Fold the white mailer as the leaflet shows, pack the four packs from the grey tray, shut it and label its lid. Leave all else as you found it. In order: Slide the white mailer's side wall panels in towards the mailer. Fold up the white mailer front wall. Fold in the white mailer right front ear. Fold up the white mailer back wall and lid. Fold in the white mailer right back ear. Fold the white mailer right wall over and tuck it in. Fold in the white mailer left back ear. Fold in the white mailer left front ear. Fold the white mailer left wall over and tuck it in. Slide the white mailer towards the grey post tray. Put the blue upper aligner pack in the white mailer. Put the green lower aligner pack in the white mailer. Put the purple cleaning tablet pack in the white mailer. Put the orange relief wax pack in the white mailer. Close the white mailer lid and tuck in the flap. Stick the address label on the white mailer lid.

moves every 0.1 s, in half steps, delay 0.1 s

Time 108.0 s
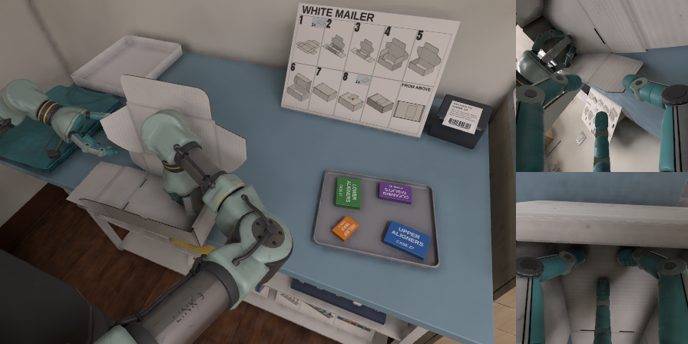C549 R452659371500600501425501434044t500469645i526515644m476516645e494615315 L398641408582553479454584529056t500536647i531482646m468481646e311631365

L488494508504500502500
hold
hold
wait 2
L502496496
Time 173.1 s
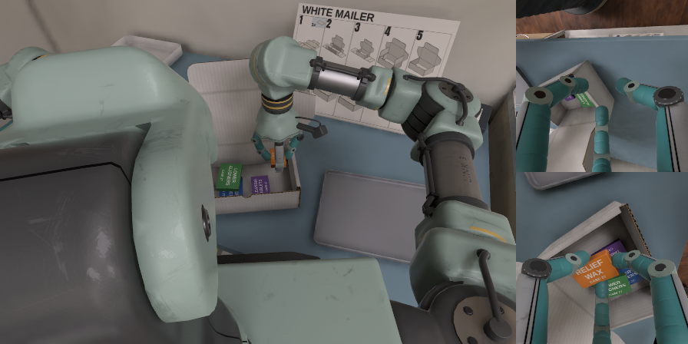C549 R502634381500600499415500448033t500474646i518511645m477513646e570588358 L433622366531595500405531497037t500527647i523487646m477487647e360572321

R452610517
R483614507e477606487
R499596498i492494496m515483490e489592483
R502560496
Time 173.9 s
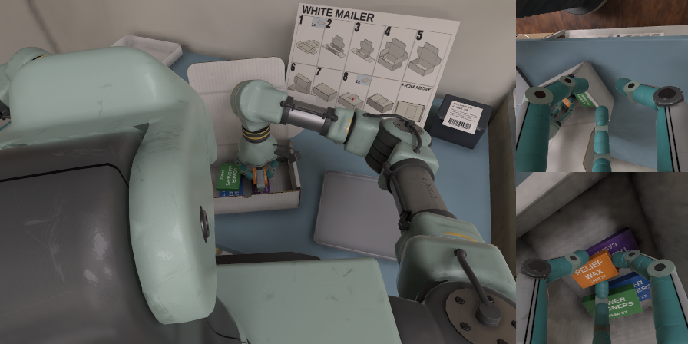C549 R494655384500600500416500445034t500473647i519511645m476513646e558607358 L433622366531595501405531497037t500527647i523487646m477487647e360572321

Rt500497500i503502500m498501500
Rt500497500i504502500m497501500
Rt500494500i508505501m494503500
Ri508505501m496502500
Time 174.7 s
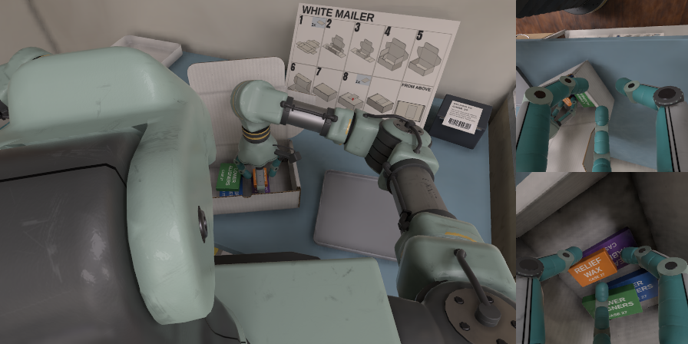C549 R494655384500600500416500446053t500465647i529517646m470517646e558607358 L433622366531595500405531497037t500527647i523487646m477487647e360572321

R502414499t500501500
R505378497
R513366487t500505500i497498500m503498500
R538386463i496498500m504498500e542410501
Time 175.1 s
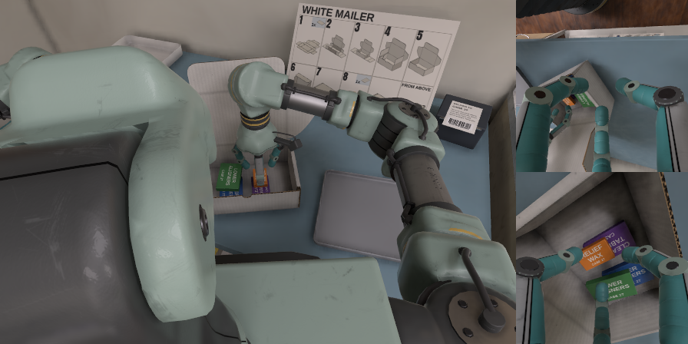C549 R494640384500600500416500446052t500467647i529517646m470517647e559594360 L433622366531595500405531497037t500527647i523487646m477487647e360572321

R566416437t500506500m504498500
R594442424i496498500m504498500
R611456425i499499500m502499500
R624462440t500507498i492495498m508495498
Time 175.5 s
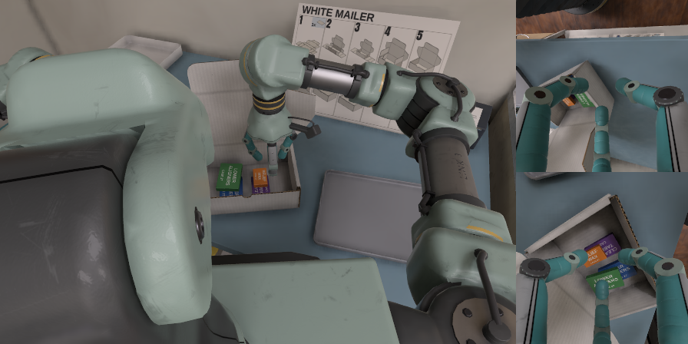C549 R505629375500600501416500446041t500473647i525515646m475515646e572584357 L433622366531595500405531497037t500527647i523487646m477487647e360572321

R632462461t500502499i498499499m502499499e616478448
R638464477t500499500i499500500m500500501e618486439
R633466487i502501501m498501501e605488438
R600474492t500498501e576494452
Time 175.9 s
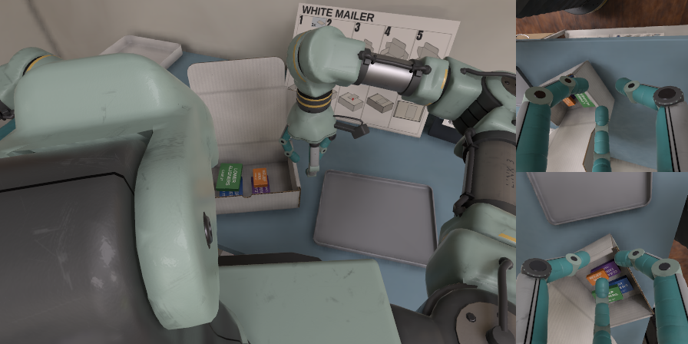C549 R525624370500600501416500446037t500474646i523513646m477513647e591581349 L433622366531595500405531497037t500527647i523487646m477487647e360572321

Re542500473
R524492496
hold
hold
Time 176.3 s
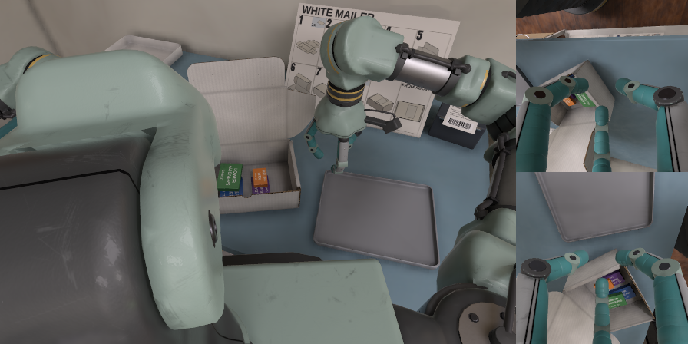C549 R533622370500600500416500446038t500473647i523513646m477513646e596580345 L433622366531595501405531497037t500527647i523487646m477487647e360572321

hold
hold
R501498497500502500500
R502500499499504503500
R503504501501510504500
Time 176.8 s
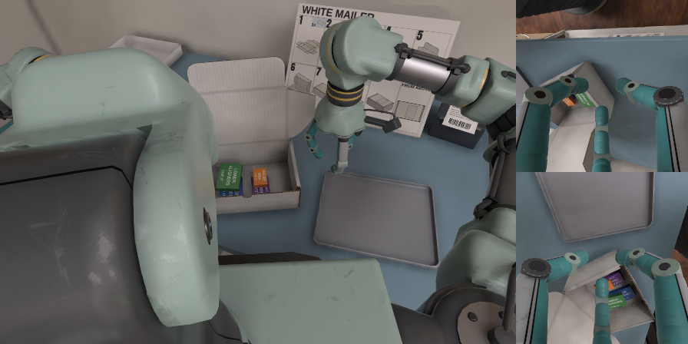C549 R533622370500600500416500446038t500473647i523513646m477513646e596580345 L433622366531595500405531497037t500527647i523487646m477487647e360572321

R508508504503516508500e517510489
R510512508505524511500e522510483
R512514511504530514500e531510477
R514518515507536517500e530512476
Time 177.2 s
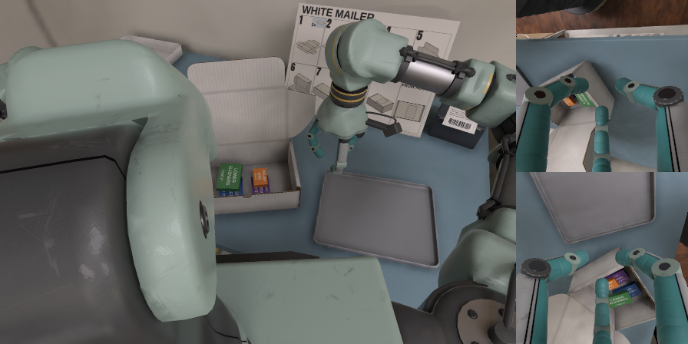C549 R533623371496600501412497453038t500473647i523513646m477513646e598581344 L433622366531595501405531497037t500527647i523487646m477487647e360571321

R516520521509542521500e538516470
R518520527511546524500e544516464
R521522532515550526500e546522458 Le503502505
R525520538518552531500e547522452
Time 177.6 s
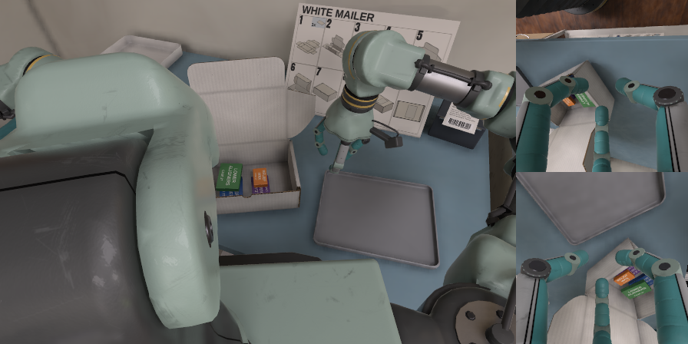C549 R536627375485598509404488476038t500473647i523513646m477513646e605584337 L433622366531595500405531497037t500527647i523487646m477487647e360572321

R532518546522554533500e552524444
R538514551524556537500e553522439
R545510554527554537500e554518433
R552502557532554539500e556518425
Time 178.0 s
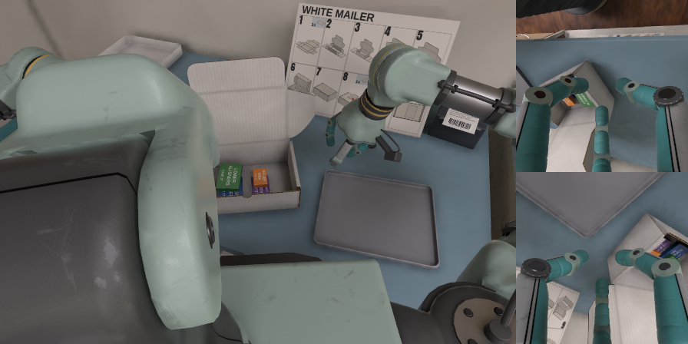C549 R540630383473593526404471502038t500473647i523513646m477513646e614587328 L433622366531595500405531497037t500527647i523487646m477487647e360572322

R560494559538550540500e554512422
R565484555541546540500e556512413
R572474551544542538500e553510410
R573464543547536539500e546510410
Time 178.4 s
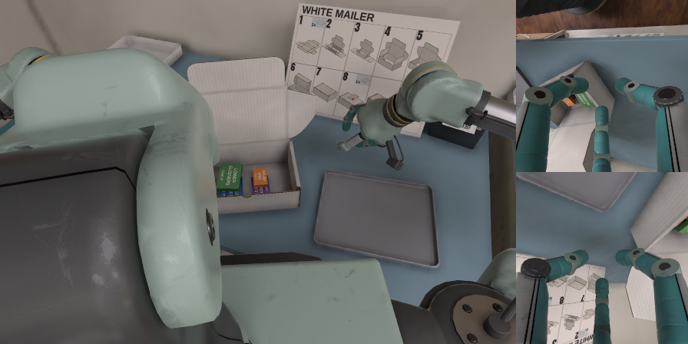C549 R548629392466581548413453517038t500473647i523513646m477513646e620588319 L433622366531595500405531497037t500527647i523487646m477487647e360572322

R576454532547530536500e544502407
R574450518549522535500e538500405
R570442504549514530500e538494401
R566440490549508528500e532490403
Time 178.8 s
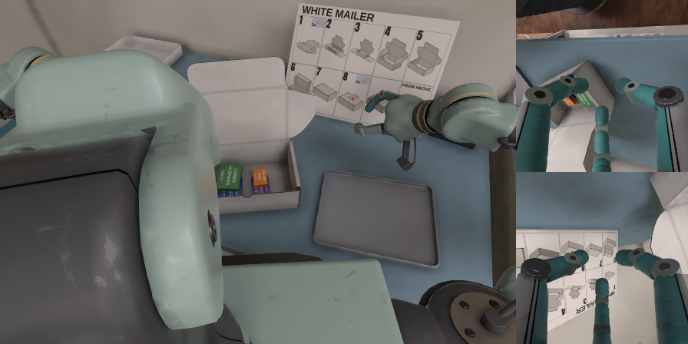C549 R560622398462559571427434516038t500473647i523513646m477513646e627589305 L433622366531595500405531497037t500527647i523487646m477487647e360572322

R557436474547502524500
R549438461545496521500
R538440449541490516500
R527446439538484514500
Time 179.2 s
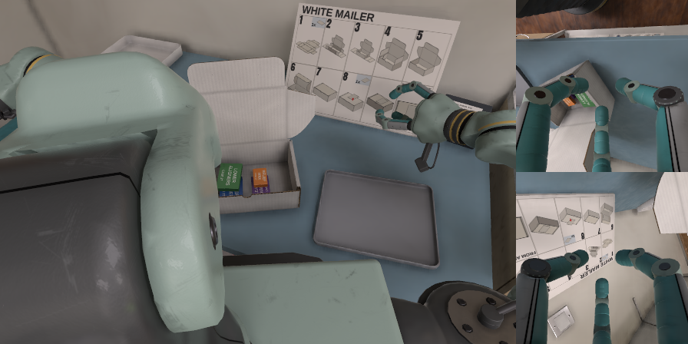C549 R569613395457535583436423500038t500473647i523513646m477513646e632587289 L433622366531595500405531497037t500527647i523487646m477487647e360572322

R518452429533480510500
R509460422527476509500
R504466418522474505500
R498474417519474504500
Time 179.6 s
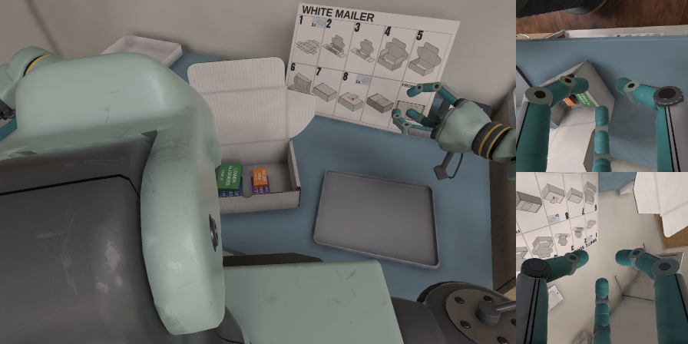C549 R572605384446517582442421478038t500473647i523513646m477513646e634582273 L433622366531595500405531497037t500527647i523487646m477487647e360572322

R495480420514474503500
R493486423510476501500e498478446
R492490429507476500500e496480457
R490492434504478499500e497484459
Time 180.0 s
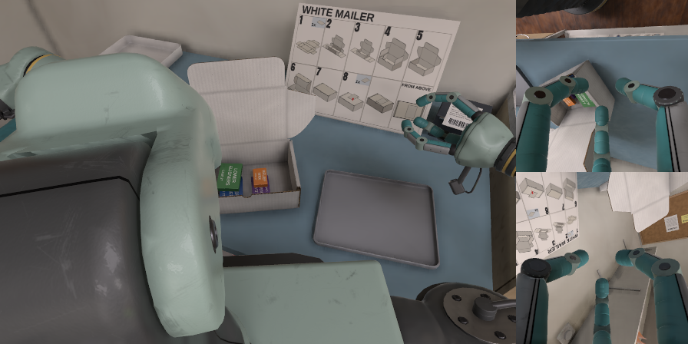C549 R571602373437511577446423467038t500473647i523513646m477513646e634578265 L433622366531595500405531497037t500527647i523487646m477487647e360572322

R492494443502482499500
R493496452502486499500
R494498466502488499500
R495498477
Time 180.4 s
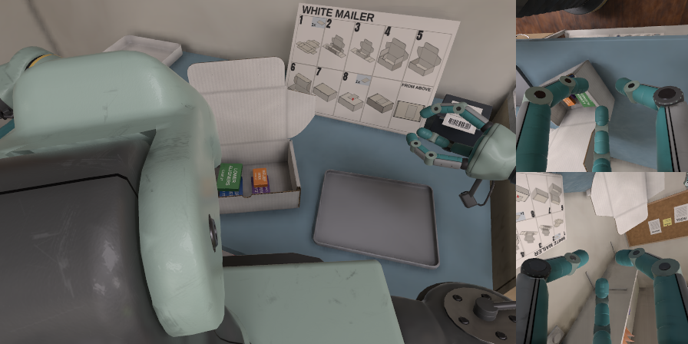C549 R570602365430511571449423461038t500473647i523513646m477513646e633576259 L433622366531595500405531497037t500527647i523487646m477487647e360572322

R496498486
hold
hold
hold
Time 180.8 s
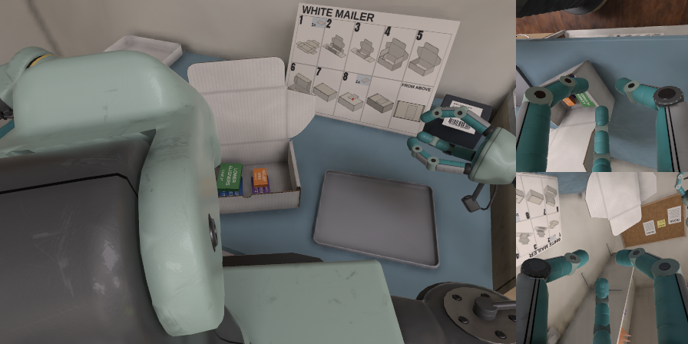C549 R569602363428510569450424459038t500473647i523513646m477513646e633575258 L433622366531595500405531497037t500527647i523487646m477487647e360572322

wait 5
R472494530496486498500t500499500i501501501m499501500 L527516511501500497500
R445492562491470497500t500498500 L555534526501498494500
R423490594488458496500t500497500i502501500m498501500 L580552538501498490500
R417492607486454497500t500498500 L589558544501496490500
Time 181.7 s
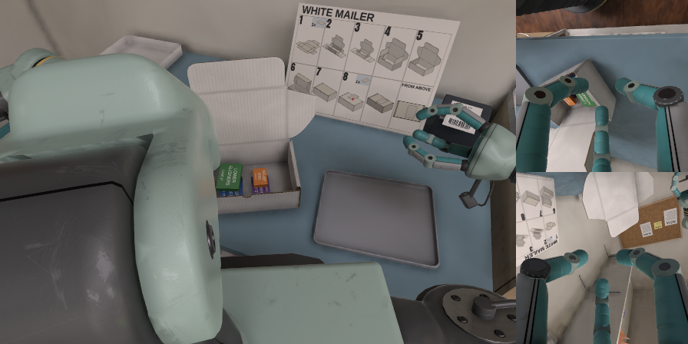C549 R566601365425512565452424457040t500472647i524514647m476514646e633575263 L436624367531595501405531497037t500527647i523487646m477487647e362573324

R418492611485454495500t500498500i502501500m498501500 L582562542501498490500
R413490612484452494500m498501500e455602697 L565568529502498492500
R408486615485450491500t500498500i502502500m497501500 L541570516
R400486621485448491500i502501500m498501500 L520564506
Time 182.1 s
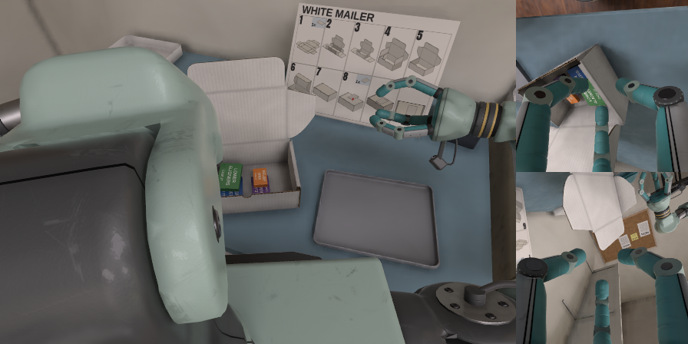C549 R553600382411517542462421452044t500470647i526515647m474515647e632590290 L449633374536593501407536496037t500527647i523487646m477487647e369579333

R398486622485448491500t500497500i503502500m498501500 L507548503
R403488614486450493500i502501500 L502528499
R411490604486454493500t500499500m499501500
R410490588488460493500t500499500m499501500 Lm498501501
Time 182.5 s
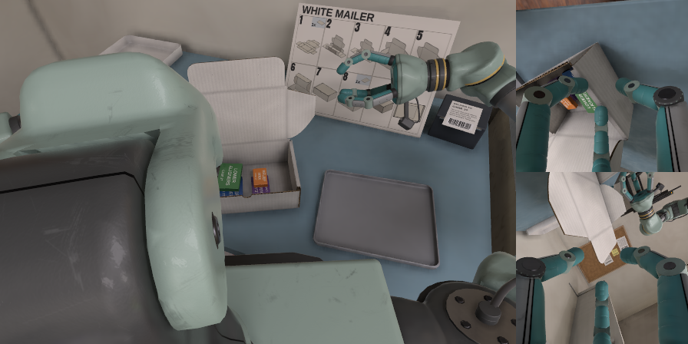C549 R539599400404523515473418449050t500467647i529517647m472516647e616596324 L452641375537593502407537496038t500527647i524486646m478486646e371584335

R401490572489468495500i501500500
R396492549493478497500
R392494528 Li499501501m498501501
R393496513
